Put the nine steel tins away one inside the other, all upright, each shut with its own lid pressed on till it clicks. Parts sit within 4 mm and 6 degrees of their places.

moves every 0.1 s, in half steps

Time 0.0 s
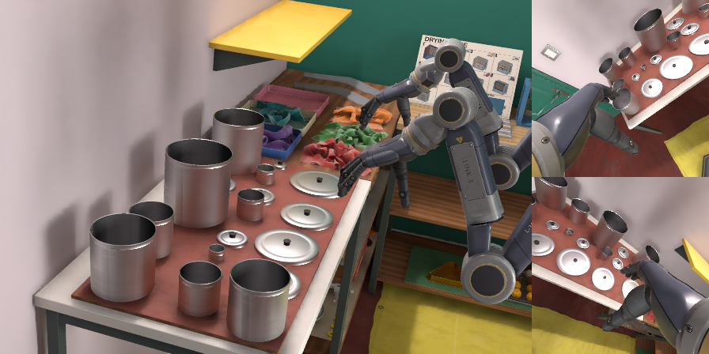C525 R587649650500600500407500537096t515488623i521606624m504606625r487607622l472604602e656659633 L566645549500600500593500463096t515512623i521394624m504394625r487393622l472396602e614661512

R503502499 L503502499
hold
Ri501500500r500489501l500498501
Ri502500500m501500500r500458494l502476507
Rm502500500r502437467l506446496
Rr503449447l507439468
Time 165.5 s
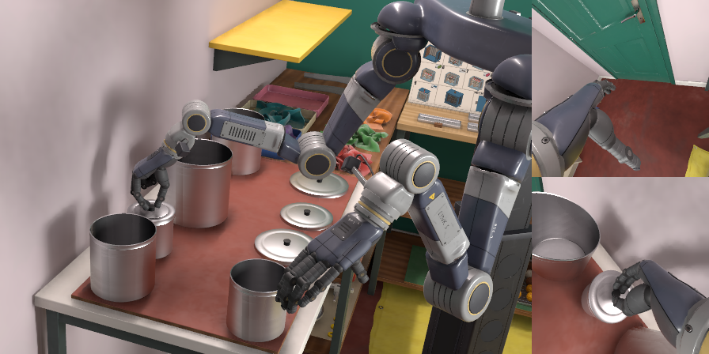C525 R449695617510600499401510494009t515535623i525560625m505559625r490543556l478542551e545662632 L536653476500600500586500550096t515529613i521377613m504377614r487376611l471381591e600666504

R503500499501500503500t500503499i499498499m500498499
R504500499502500505500t500499500i500501500m500501500
R505500498502500507500t500497500i500502500m500503500
R504498499500500506500t500496500i500503500m500504500
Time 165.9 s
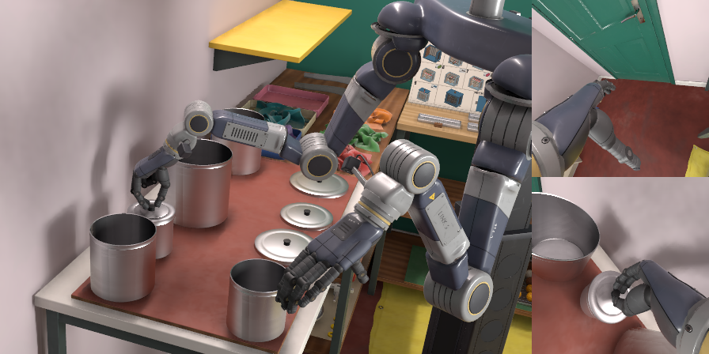C525 R449695617506600500400506494011t515534623i525560625m505560625r490543556l478542551e546663632 L536654476500600500586500550096t515529613i521377613m504377614r487376611l471381591e600666504

R504492499500500506500t500495500i500504500m500505500
R505484498502500507500t500493501i500507501m500508501r500499502l500499502
R505478498502500507500i500506500r500499504l500499503
R504474499500500506500t500496501m501505500r500497505l501498506
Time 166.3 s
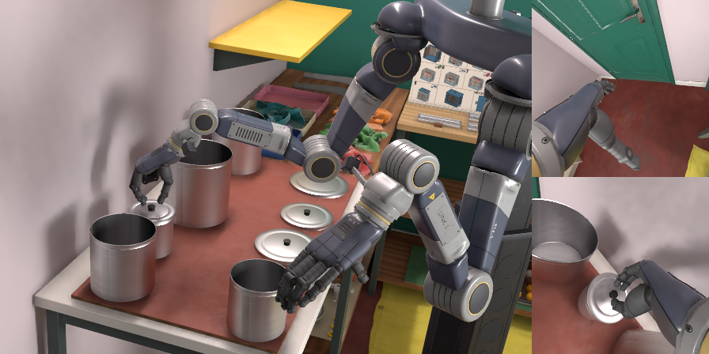C525 R449692617501600500400501494025t515527624i524567625m505567626r490542558l478541552e548664632 L536654476500600500586500550096t515529613i521377613m504377614r487376611l471381591e600666504

R504478499t500498501i499502500r500499506l501500504
R503482499l500500502
Rt500499500r500501503l500500502
Rr500500502
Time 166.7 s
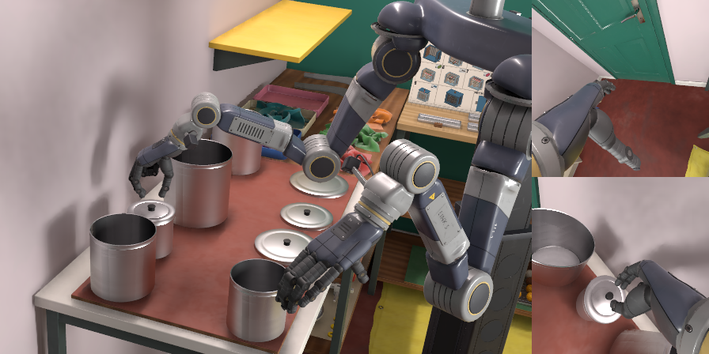C525 R449688617500600500400500494029t515525625i524569625m506570625r490541564l478540556e548664632 L536654476500600500586500550096t515529613i521377613m504377614r487376611l471381591e600666504

Rr500500502
Rl500500501
Ri500501500l500500501
Rt500493501i501510500m500504500r500499502
Rt498474501i500525499m500515501r499500513l501499507
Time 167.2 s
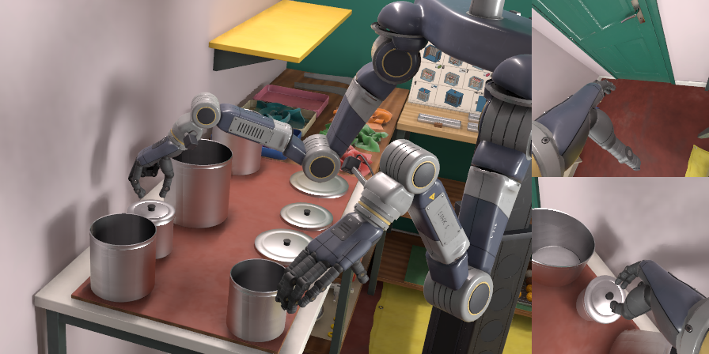C525 R449688617500600500400500494032t515523624i524572625m506570625r490540566l478540559e548664632 L536654476500600500586500550096t515529613i521377613m504377614r487376611l471381591e600666504

Rt498456494i499548488m499541494r497525542l499506530
Rt500450483i497546484m498548488r496562546l495539545
Rm498540484r497588522l488576525
Rt499481487i498516490m498521489r500568498l492575498
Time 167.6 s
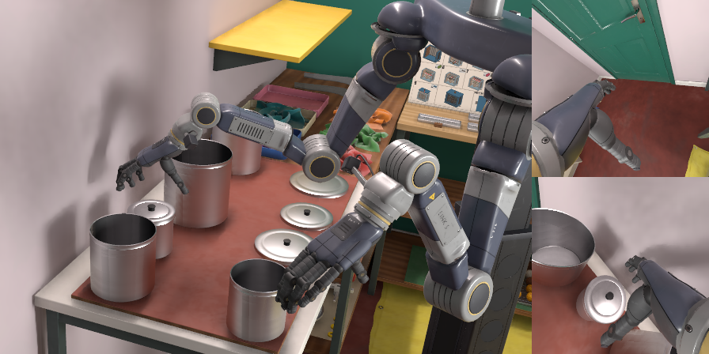C525 R449688617500600500400500494096t514468611i521624611m505623613r486612614l470594604e548664632 L536654476500600500586500550096t515529613i521377613m504377614r487376611l471381591e600666504

Rt501494494m499511493r501533489l495545482
Rt501497497r501509494l501517485
R504496499
R506484502502504501500
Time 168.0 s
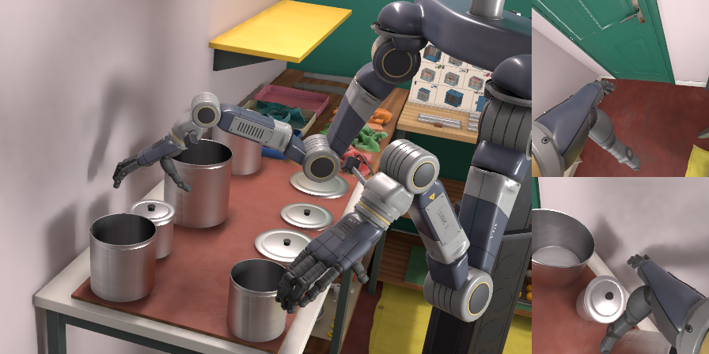C525 R449687617500600500400500494096t515464607i521630607m504630608r487630605l470624585e548664632 L536654476500600500586500550096t515529613i521377613m504377614r487376611l471381591e600666504

R509470505502506501500t500501500r500499501l500501500
R513454511500508500500t500503502i500498501m500499501
R516440521500510500500t500503503i500497503m500497503r500497503l501498502
R523436538500516500500t500501501i500499501m500499500r500497503l501498503
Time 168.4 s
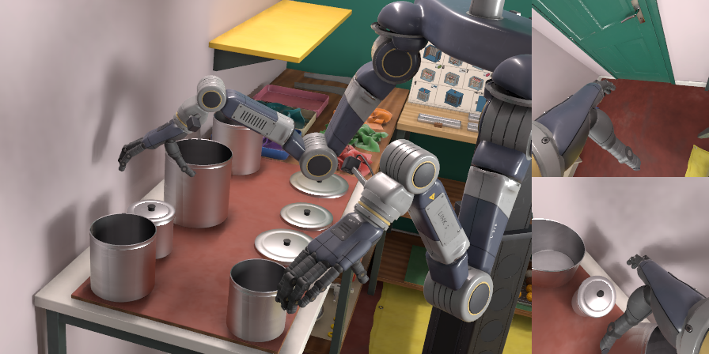C525 R452676621500600501400500501096t515466609i521628609m504628610r487628607l470622588e546663633 L536654476500600500586500550096t515529613i521377613m504377614r487376611l471381591e600666504

R529440555500520500500t500503502i500498501m500499500r500495504l501497503
R534454572500522500500t500503503i500495504m500495504r500496503
R535470585500522500500i500496504m500496504r500495504l501497503
R537482592501520498500t500503503i500497503m500496504
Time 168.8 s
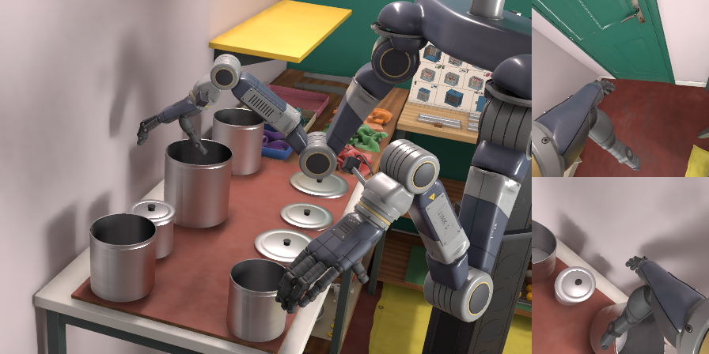C525 R459667638499600500402499518096t515469612i521624612m504624613r487623611l471619590e547663635 L536654476500600500586500550096t515529613i521377613m504377614r487376611l471381591e600666504

R537488592501518498500t500503502i500496504m500495504r500496503l501498503
R537490592500518500500t500503502i500495504m500495504l500498502
R536492594500516500500i500494504m500495504r500496503l500496504e510500527
R536496596500516500500t500502502m500496503
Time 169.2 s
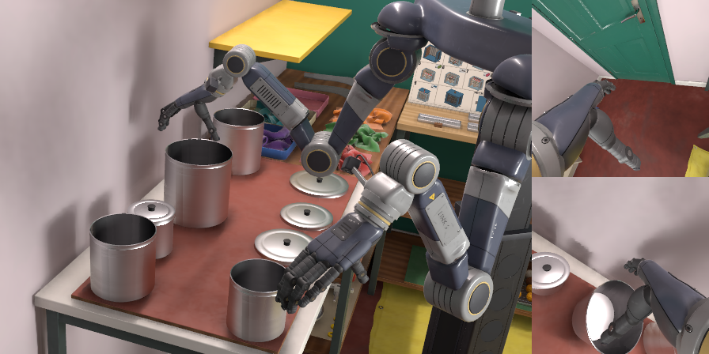C525 R466665658500600500405500530096t515473614i521618617m504619618r488619614l472614595e550664639 L536654476500600500586500550096t515529613i521377613m504377614r487376611l471381591e600666504

R536498594500518500500t500503502i500495503m500496503r500496503l500498502
R536500594500518500500t500503502m500497502
R535500593503518499500t500504502i500496503m500496502r500496502l500497502
R533500592503518499500t500504503
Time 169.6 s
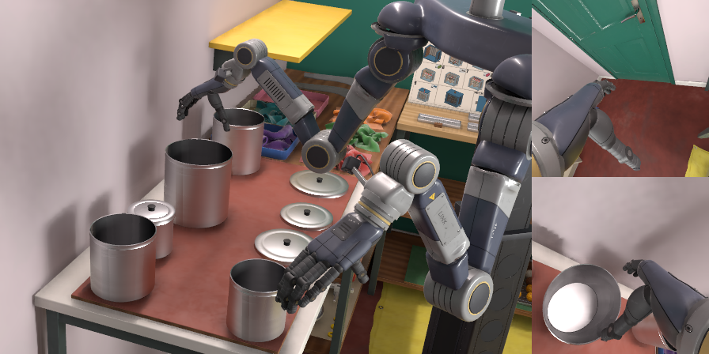C525 R473665679500600500410500543096t515477617i521614620m504614621r488614617l472611597e551664644 L536654476500600500586500550096t515529613i521377613m504377614r487376611l471381591e600666504

R533502592500518500500t500504502i500497502m500496502r500497502l500497502
R534504595500518500500t500504502r500498502
R534504595502518501500t500504502i500496502m500497502r500497502l500497502
R532504594502518501500
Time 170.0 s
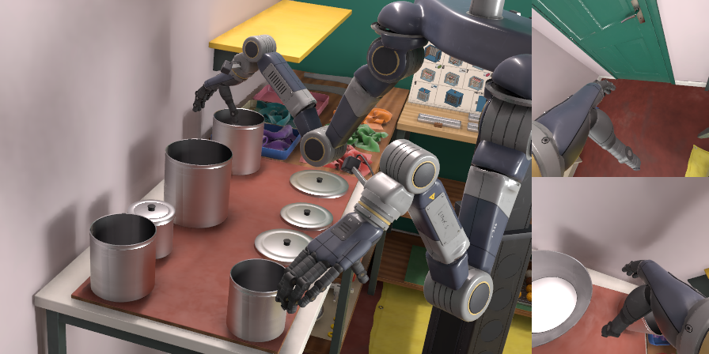C525 R480666700500600500417500555096t515482620i521610622m504611623r488611619l472609599e551662649 L536654476500600500586500550096t515529613i521377613m504377614r487376611l471381591e600666504

R530504594500516500500i500499500m500501500r500498501
R529506596500516500500t500506502i500497501m500499500l500499501
R529510596502518501500t500502500i501500500r500496502l500497503
R530512594502518501500t500505501i500498501m500498501
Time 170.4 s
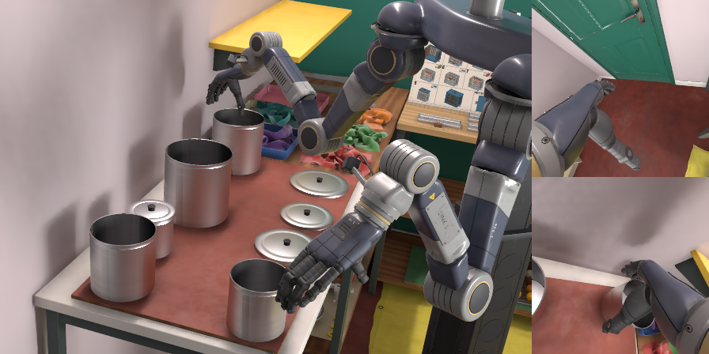C525 R486668722500600500424500565096t515486621i521608622m504610623r488608621l472606601e550659656 L536654476500600500586500550096t515529613i521377613m504377614r487376611l471381591e600666504

R530514594502516501500t500502502i500498502m500496503
R528518593502516501500t500501501i500501500m500501500
R526526588502514501500t500498500i500499501m500498501r500497500l500498501
R521534571502512501500t501500500
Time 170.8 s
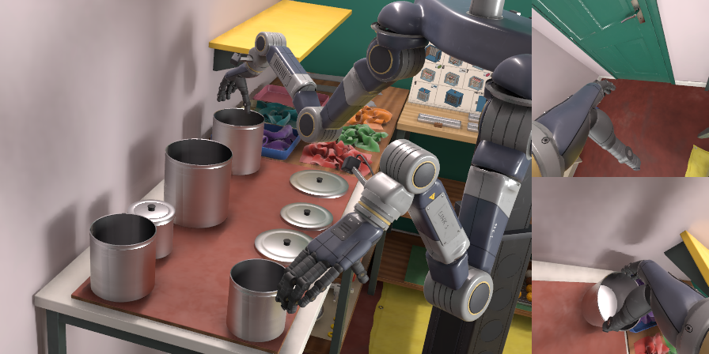C525 R491671739500600500431500572096t515487622i521608623m504609624r488606621l472604602e549654664 L536654476500600500586500550096t515529613i521377613m504377614r487376611l471381591e600666504

R516540555502510501500t500504501i500497501m500497501
R512536536502506501500t500502501i500496501m500497500l500501500
R510526525502504501500t500502501i500495502m500496501l500500501
R507512511t500501501i500499501l501499501
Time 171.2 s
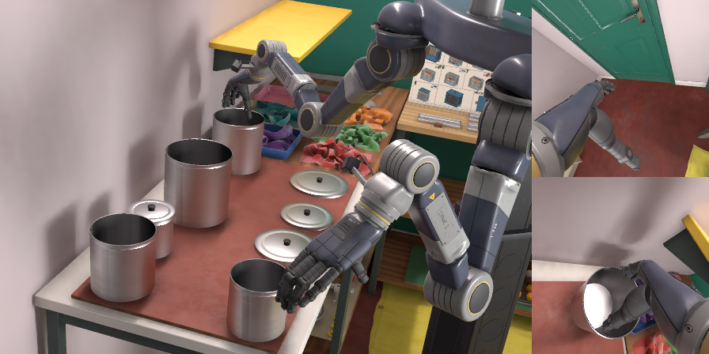C525 R493679749500600500435500576096t515489623i521603625m504604625r488604621l472603603e549652667 L536654476500600500586500550096t515529613i521377613m504377614r487376611l471381591e600666504

R506504502m500499500
hold
R503500499
R501500498
R501506498
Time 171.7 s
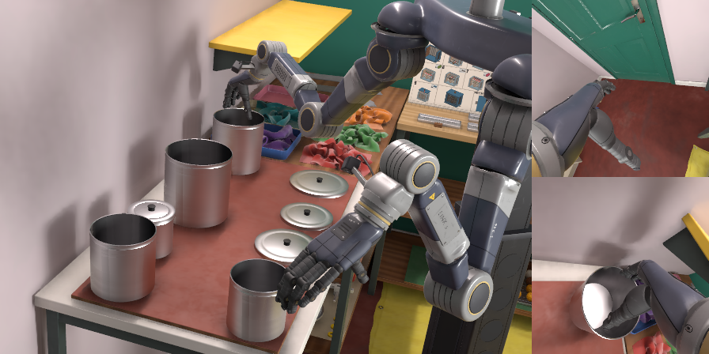C525 R494679750500600501435500576096t515490624i521602626m504604625r488604621l472602604e549652667 L536654476500600500586500550096t515529613i521377613m504377614r487376611l471381591e600666504

R500514500
R500522500
R501528498
R503534499
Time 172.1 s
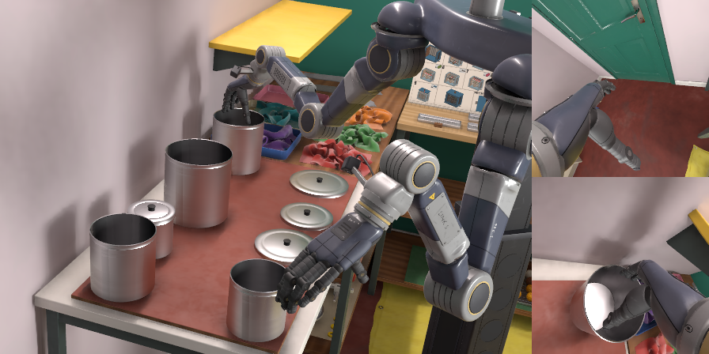C525 R493684750500600501435500576096t515490624i521602626m504604625r488604621l472602604e550653666 L536654476500600500586500550096t515529613i521377613m504377614r487376611l471381591e600666504

R503536499
R503534499
R503530499t500497499i500505498m500504500r500504500l499503498
R503524497t500495498i500506497m500505499r500505499l499504497
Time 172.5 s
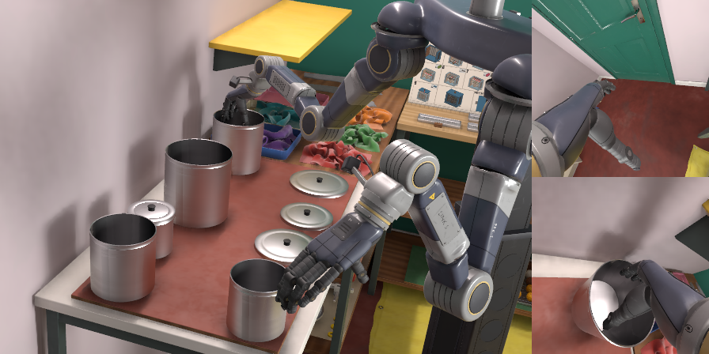C525 R493691750500600500435500576096t515490624i521602625m504604625r488605621l472602603e551654665 L536654476500600500586500550096t515529613i521377613m504377614r487376611l471381591e600666504

R504516499t500497499i500505498m500503500r500503500l500503498
R503508499t500492496i500511495m500508496r500508496l500508495
R503502499t500493496i501511495
hold
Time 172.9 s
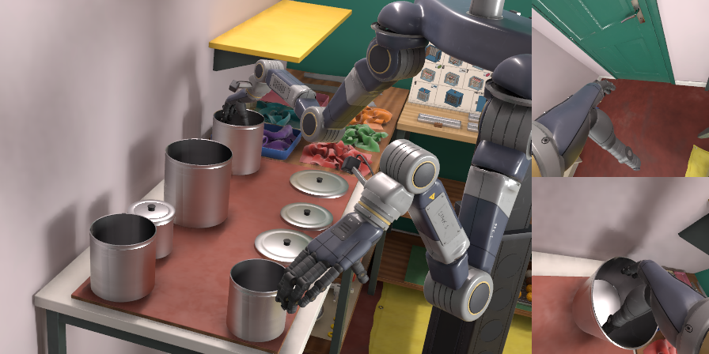C525 R493694750500600501435500576096t515483621i521608623m504611622r488613618l472611598e551654665 L536654476500600500586500550096t515529613i521377613m504377614r487376611l471381591e600666504

Rt502496497i501508495
Rt502494496i500507496m500504498l500502499
Rt501493495
Rt499493495m500504498l500500499
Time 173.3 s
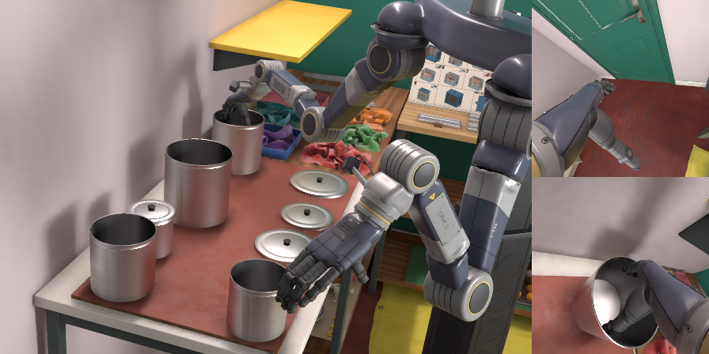C525 R493694750500600501435500576096t516482619i521612622m504612621r488615617l472612597e551654665 L536654476500600500586500550096t515529613i521377613m504377614r487376611l471381591e600666504

Rt498490494i500506495m500509495r500504497l500503497
Rt500484492i500508495m500511493r500506496l500506495
Rt501483491i500508494m500514492r500505496l500504497
Rt502481490i500505496m499515492
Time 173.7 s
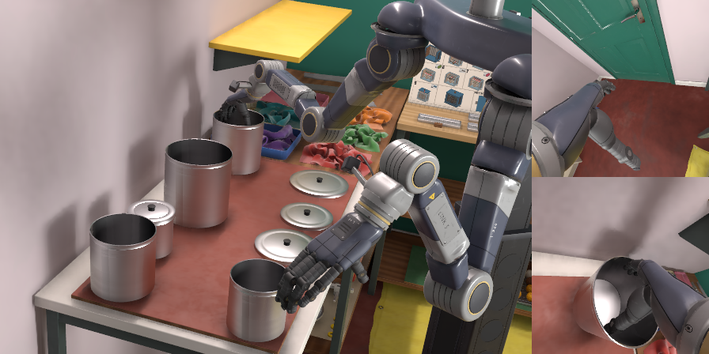C525 R493694750500600500435500576096t513484620i521617618m504612619r488618615l473614595e551654665 L536654476500600500586500550096t515529613i521377613m504377614r487376611l471381591e600666504

Rt502477487i501504496m499516493r500503498l499505496
Rt502479488i501503497m499513495
Rt502492495i501501500m500508498l499503497
Rt503495497i500500501m500505499
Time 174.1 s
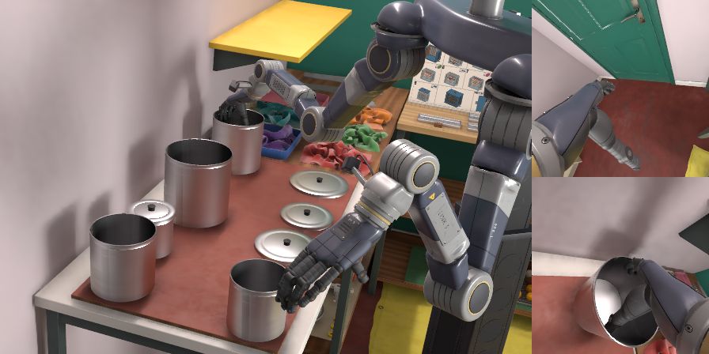C525 R493694750500600500435500576096t512485621i521617616m504614618r488620613l473615594e551654665 L536654476500600500586500550096t515529613i521377613m504377614r487376611l471381591e600666504

Rt503493496m500505499
Rt502492496i500500499
Ri500501499m500505498
Rt502491496i500502499r499501500
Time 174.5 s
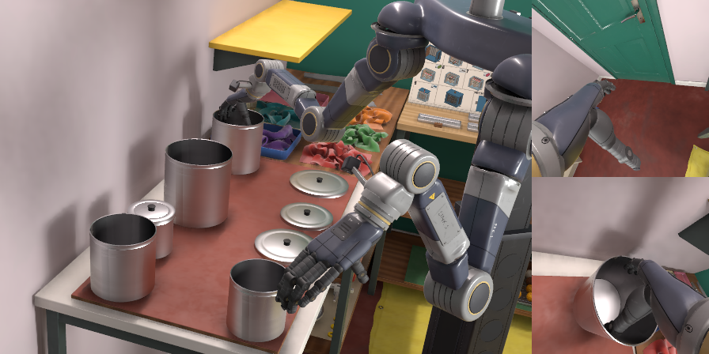C525 R493693750500600501435500576096t514485620i521617616m504615619r488620613l473615594e551654665 L536654476500600500586500550096t515529613i521377613m504377614r487376611l471381591e600666504

hold
R503496497t502490496
R503492497
R503490499
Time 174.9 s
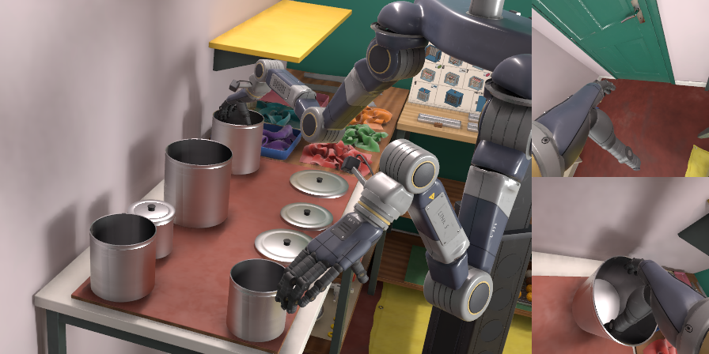C525 R493693750500600501435500576096t514484620i521618616m504614619r488620614l473614595e551655665 L536654476500600500586500550096t515529613i521377613m504377614r487376611l471381591e600666504

R503486499t501490495
R503484499
R503486499
R503486499
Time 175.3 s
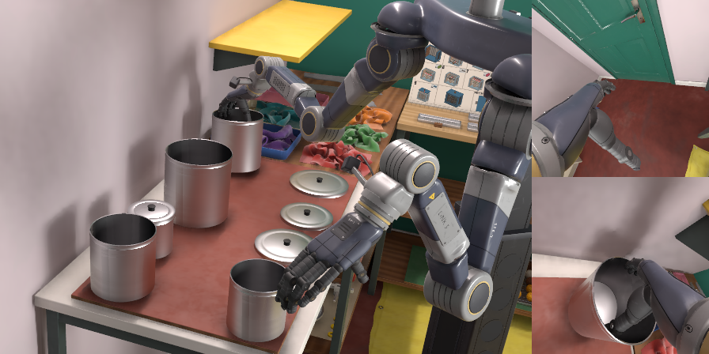C525 R493691750500600501435500576096t515483619i521618616m505615618r488619614l473615594e551654665 L536654476500600500586500550096t515529613i521377613m504377614r487376611l471381591e600666504

R503488499
R503492497
hold
hold
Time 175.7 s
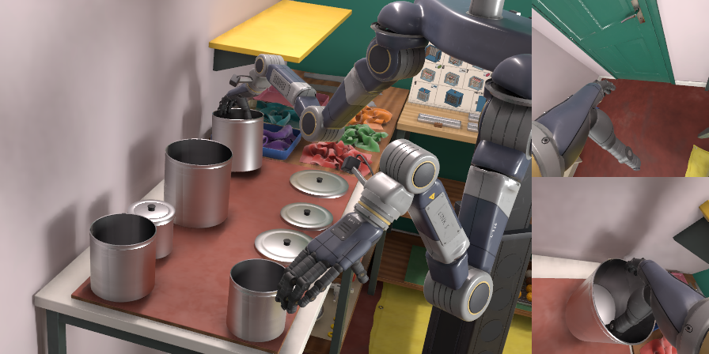C525 R493689750500600501435499576096t515481618i521618616m504618617r488619614l472615594e551654665 L536654476500600500586500550096t515529613i521377613m504377614r487376611l471381591e600666504

R503500499498500499500
hold
hold
R506502496
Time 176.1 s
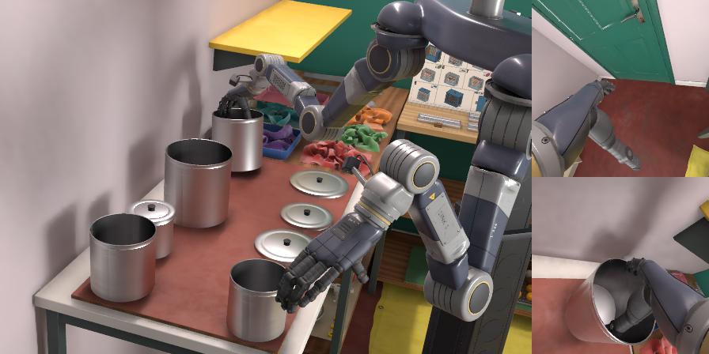C525 R493689750500600501435500576096t515481618i521618616m505618617r488619614l472615594e550654666 L536654476500600500586500550096t515529613i521377613m504377614r487376611l471381591e600666504

R507504492
R508508488
R508512488
R509514486
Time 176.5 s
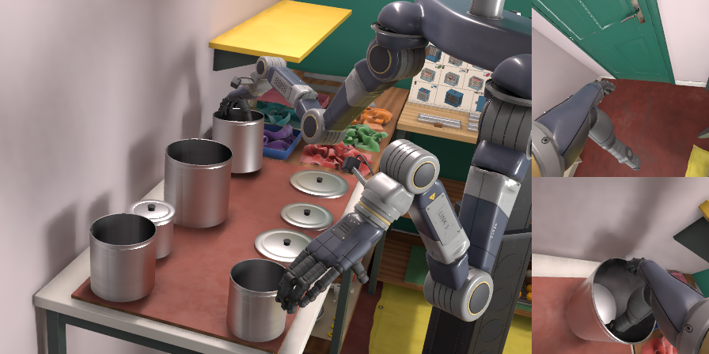C525 R494690748499600502435498576096t514483619i521619616m505620616r488620614l472615594e551655664 L536654476500600500586500550096t515529613i521377613m504377614r487376611l471381591e600666504

R509518486
R509520486
R509520486
R507522487
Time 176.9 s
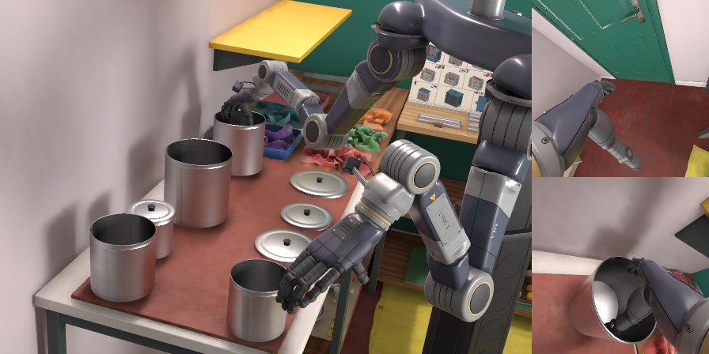C525 R495692746499600502435498576096t514484619i521619616m505616618r488620614l472615594e553658661 L536654476500600500586500551096t515529613i521377613m504377614r487376611l471381591e600666504

R505514493
hold
hold
Rt501495499i500490506m499494505r500492505l500492507
Rt501507503i500485508m499492506
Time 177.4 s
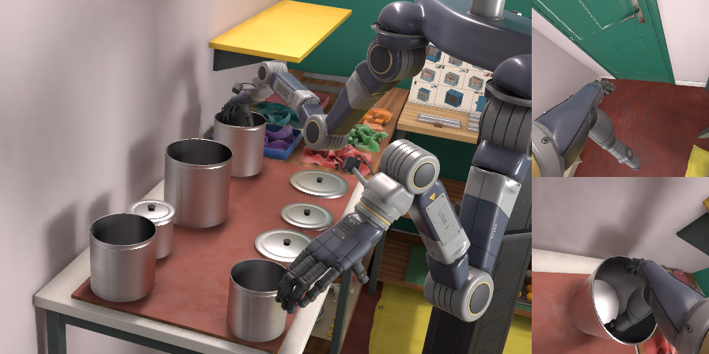C525 R495693746499600502435498576096t514483619i521617617m505615619r488618615l472616593e553658661 L536654476500600500586500550096t515529613i521377613m504377614r487376611l471381591e600666504

Rt501518505i500482508m499489505
R501512496t501528505i500483505m500490502r500497502
R503514497m500493501
Rt500485497i500510497m500506499l499496503
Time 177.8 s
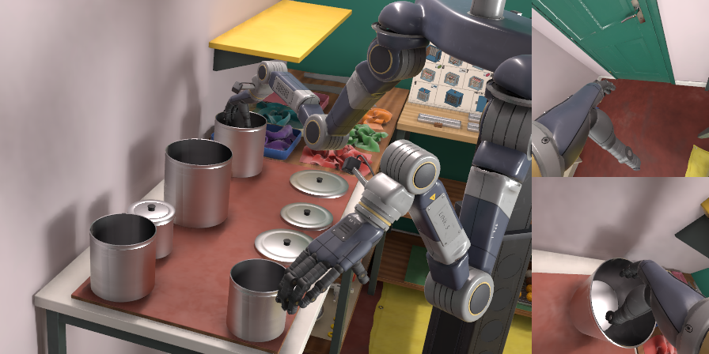C525 R495692746500600503435497576076t515507625i521595626m504602624r488611619l472613596e553658661 L536654476500600500586500550096t515529613i521377613m504377614r487376611l471381591e600666504

hold
Rl498495504
Rt500492498l498495504
Rl498494504
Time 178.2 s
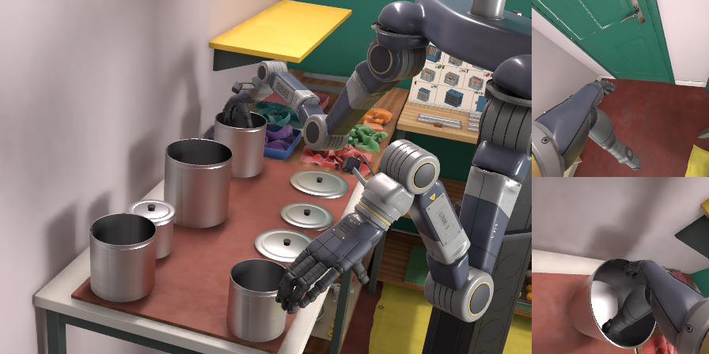C525 R495692746500600503435497576096t515484621i521609622m504610623r488611620l472612597e553658661 L536654476500600500586500550096t515529613i521377613m504377614r487376611l471381591e600666504

Rt500501501i500500501r500498501l499492505
R506516496489500496500t500505502i500498501m500499501l500494505
R507518492486500493500t500510503i500494502m500497501
R508522490484502492500t500501500i500498501m500499501l499496503
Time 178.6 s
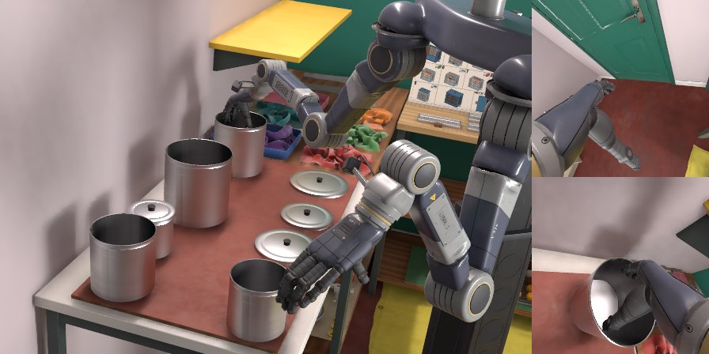C525 R495692746502600501435500576096t515490623i521606624m504608624r488609621l472614595e552657662 L536654475500600500586500550096t515529613i521377613m504377614r487376611l471381591e600666504

R505522491482502491500t500497499
R505522493484500492500l499491507
R506524494486500493500t500493496i500506496m500505497r500505497l500491507
Rt500492496i500510495m500507496r500507496l501492506
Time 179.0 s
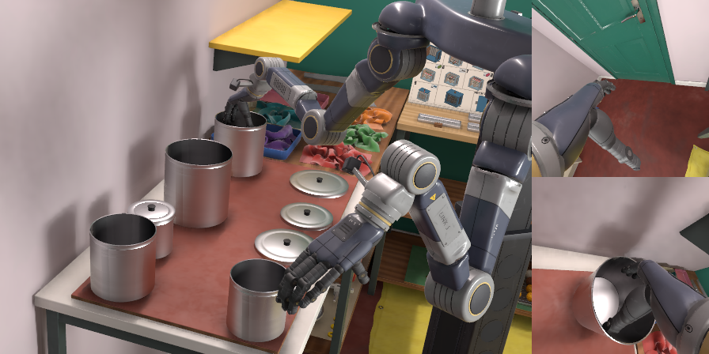C525 R495692745505600498436504576096t515485621i521609623m504611623r488611619l471616594e551656663 L536654475500600500586500550096t515529613i521377613m504377614r487376611l471381591e600666504

R505524491487500495500t500492496l501492506
R505526491t500492496i501508495l500492506
Rt501492496
Rt501492495
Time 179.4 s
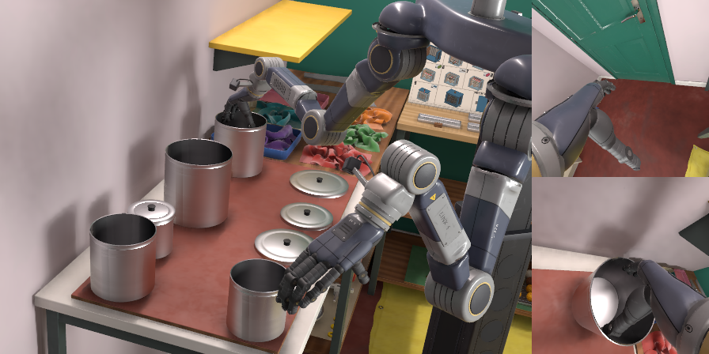C525 R495691745505600499436504577096t514483619i521614620m504613621r488616617l472614595e551656663 L536654476500600500586500550096t515529613i521377613m504377614r487376611l471381591e600666504

Rt501490495i500503497m500505497r500502498l499495503
Rt502482489i500509493m500508494r500507495l499499501
Rt502480488m500510493r500507494l499499500
Rt502477485i500506494m500514491r500504497l498500499
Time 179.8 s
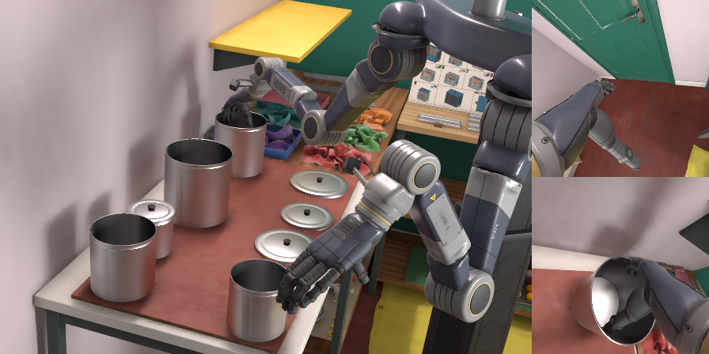C525 R495692745505600499436504577096t512485621i521618617m504613618r488618614l473616593e551656663 L536654475500600500586500550096t515529613i521377613m504377614r487376611l471381591e600666504

Rt502474483i500505495m500517491r500507496l498500499
Rt503470480i500506495m500519490r499508495l498501499
Rt512467476i500507495m500521489r499508495l498501498
Rt510465474i501508495m500522489r499508495l497502498
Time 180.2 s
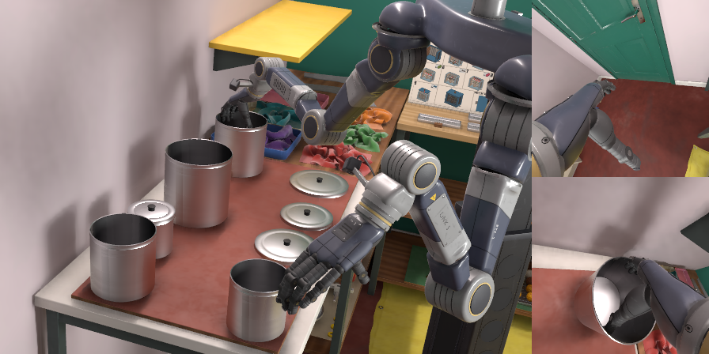C525 R496692745505600497436505577096t511486621i521620614m504615616r488621612l472618592e551656663 L537654475500600501586500550096t515529613i521377613m504377614r487376611l471381591e600666504

Rt508465472m500523488r499508495l497502497
Rt505465474i501508496m500523488r499508495l497503496
Rt500464474m500524487r499508495l497504496
Rt499464474m500524487r499508495l497504495
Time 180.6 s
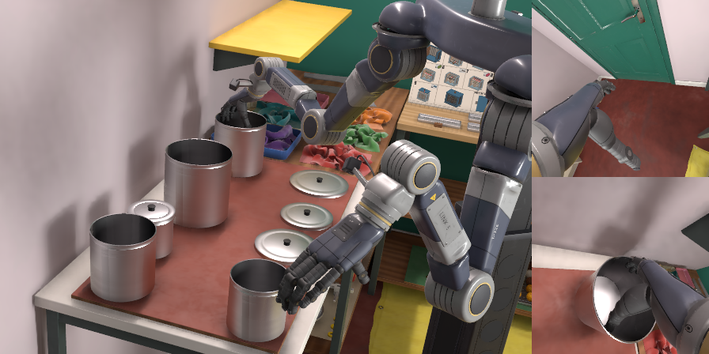C525 R495692745505600497436506577096t509488620i520622613m504618616r487623611l471620590e551655663 L537654475500600500586500550096t515529613i521377613m504377614r487376611l471381591e600666504

Rt502464474i502507496m500524486l496504494
Rt502463475i502507496m501524486r500507496l497504494
Rt506463475m501525486l497503495
Rt504463474i503507496m501525485l497504494
Rt504463475i503507496m501525485l497503495
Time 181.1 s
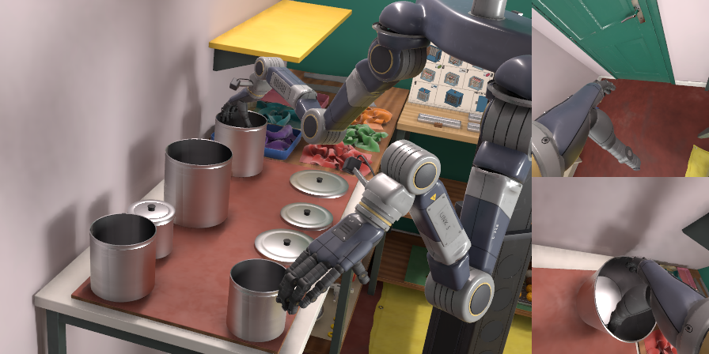C525 R496692745505600496436507577096t507489620i520622613m504621616r488625610l471621588e551655664 L537654475500600500586500550096t515529613i521377613m504377614r487376611l471381591e600666504

Rt503463474m500525484l497504494
Rt504463474l497504494
Rm500525484r499505497l497504494
Rt508462475i503507496l497503494
Rm500526483r499504497l497503495
Rt506461474l498503495
Rt504461474r498504498l498503495
Rt504462474r498503498l498502496
Rm499526482l498502496
Rt504461473i503506496r498502499l498502496
Rm499526482l498502496
Rl498502496
Rr498502499l498502497
Ri504506496r498501499
Rm499527481r498501500
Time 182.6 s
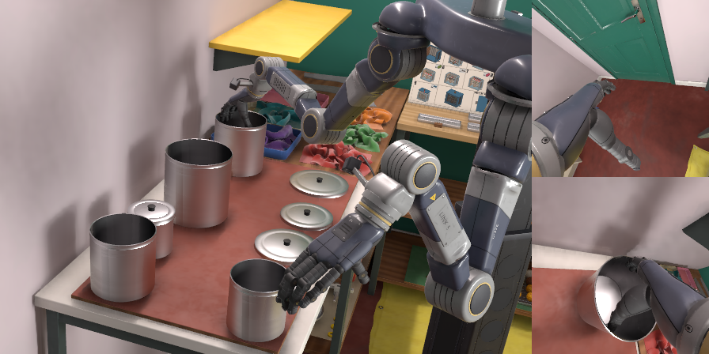C525 R496692745505600495436507576096t507490620i521623613m504622615r487625610l470622587e551655664 L536654475500600500586500550096t515529613i521377613m504377614r487376611l471381591e600666504

Rl499502497
Rr499501500
Rm498527481l499502497
Rl498502497
Rr500500499
Ri504506497l498502497
hold
Rm497527481r501499501l499502497
hold
Rl499501497
Rl498501497
Rl498502497
Ri504505496
hold
Rm496527481
Ri504505497
Rl499502496
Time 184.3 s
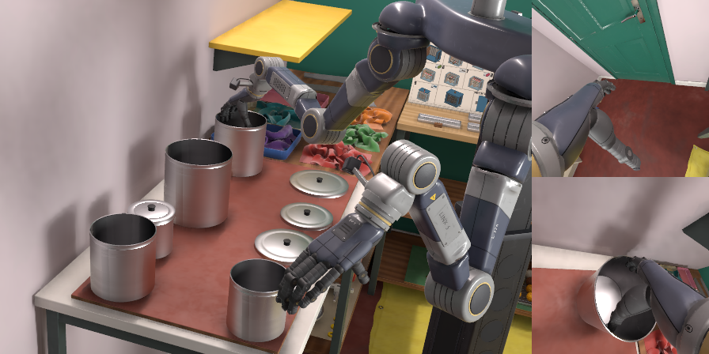C525 R495692745505600496436507577096t507490620i521623612m505622615r487624611l470622587e551655664 L536654475500600500586500550096t515529613i521377613m504377614r487376611l471381591e600666504

Rl499502496
Rt505464478i504500502m496523487r500495504l498501498
Rt508460472i504508495m496529477r500503497l498505493
Rt506457467i504512490m496531472r500507494l498507490
Rt505457465i505513488m496531472r500507494l498507489
